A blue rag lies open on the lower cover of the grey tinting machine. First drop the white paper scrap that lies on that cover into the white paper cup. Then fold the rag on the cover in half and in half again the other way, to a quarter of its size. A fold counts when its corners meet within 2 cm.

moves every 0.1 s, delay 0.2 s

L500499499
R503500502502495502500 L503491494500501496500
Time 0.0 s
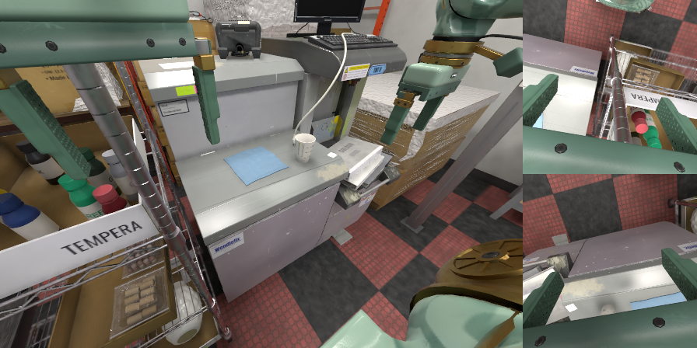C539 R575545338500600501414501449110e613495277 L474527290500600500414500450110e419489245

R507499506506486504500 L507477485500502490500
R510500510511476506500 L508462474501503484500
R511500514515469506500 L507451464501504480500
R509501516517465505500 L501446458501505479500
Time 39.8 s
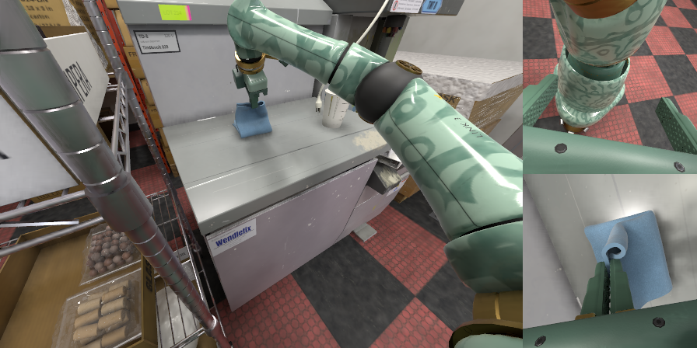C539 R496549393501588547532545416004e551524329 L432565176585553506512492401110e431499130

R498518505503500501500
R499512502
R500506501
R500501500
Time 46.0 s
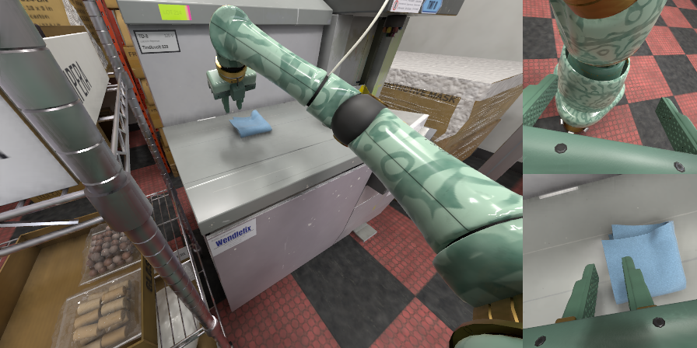C539 R480549389487583553590488541028e544535330 L432565176585553506512492401110e431499130

R490517515501499497500
R489520517502498497500
R493520513502498498500
R497517507
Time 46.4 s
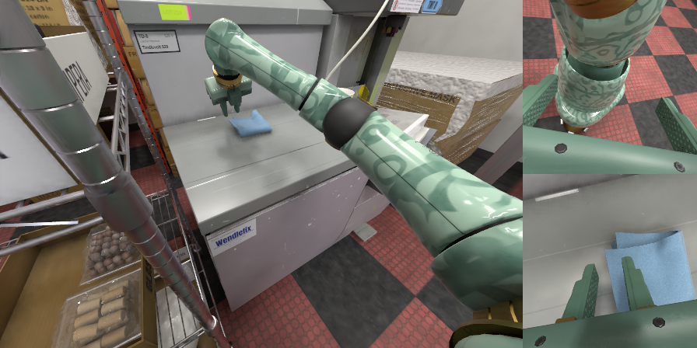C539 R477555394489583554589485543028e540536329 L432565176585553506512492401110e431499130

R500512502
R501510500500500500493
R502506500
R502501501500500500493
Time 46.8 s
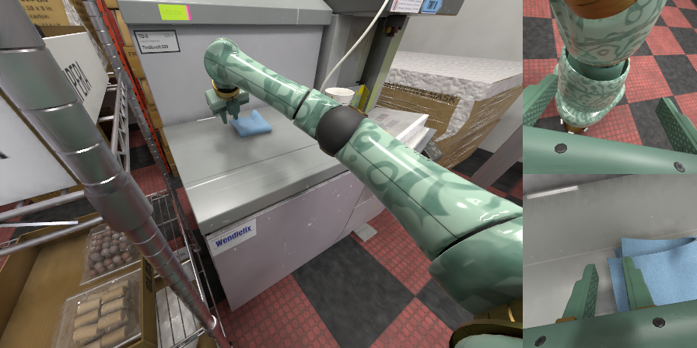C539 R476562397489583555588483544023e538539329 L432565176585553506512492401110e431499130

R502498501
R503498501500500500495
hold
R503499500500500500495
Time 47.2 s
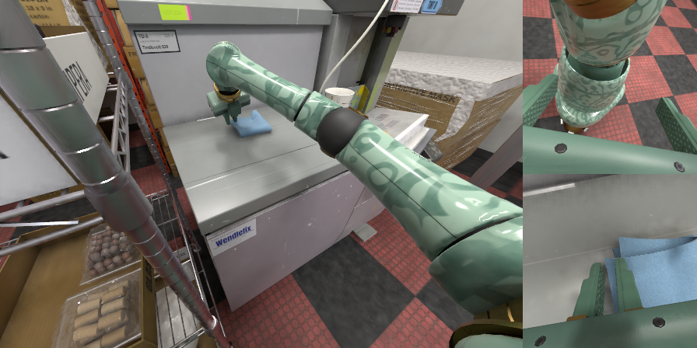C539 R477563398489583555588483544008e538540329 L432565176585553506512492401110e431499130

R503498501
R503498501
hold
R501499500
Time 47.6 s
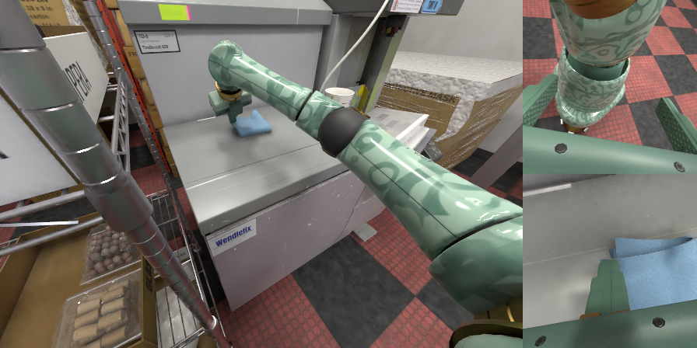C539 R478562398489583555588483544000e539540329 L432565176585553506512492401110e431499130

R501496501
R502492504500500501500
R504492507499502503500
R505494510498505506500
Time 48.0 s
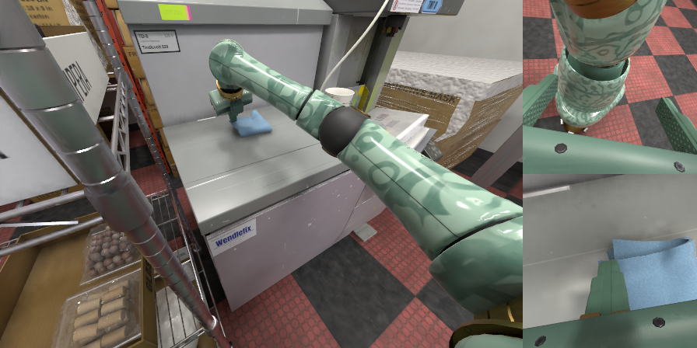C539 R478562399489583555588483544000e539540329 L432565176585553506512492401110e431499130

R505497510497505507500
R504499508498504506500
R502499504499502503500
hold
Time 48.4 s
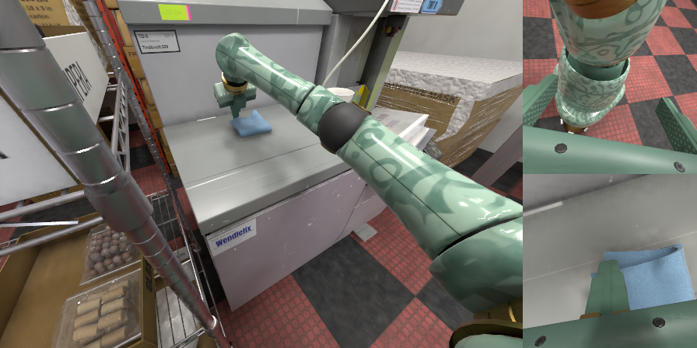C539 R480560403485584553592492539000e539538329 L432565176585553506512492401110e431499130

hold
hold
R498498496503499494510
R495497491506498487524
